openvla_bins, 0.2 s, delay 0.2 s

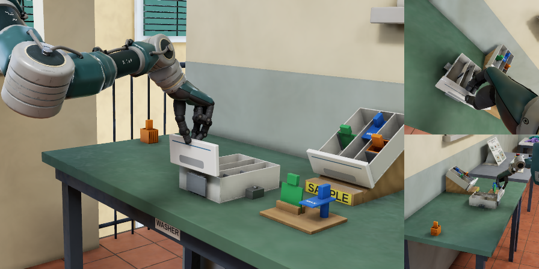R -21 5 1219, 5 98 19, 78 -16 61, 7, tips 15 33 125, 24 55 125, 6 55 125, -10 43 56, -22 42 51. Base. Camera 395, 2 -98 -20

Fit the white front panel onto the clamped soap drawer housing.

129 132 130 128 127 128 0 128 128 128 128 128 128 128 128 128 128 128 128 128 128 128 128 128 128
